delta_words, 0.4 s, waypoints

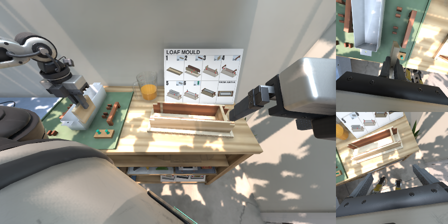R 187 163 129, 7 91 40, 99 0 -17, 110. L -339 312 317, -1 100 0, 100 1 -3, 12. Base. Head 30 48. Camera 481, 0 74 67, 100 0 0

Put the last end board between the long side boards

R right 0 L right 163 up 5 away 26 cw 2 close 12 B500500500
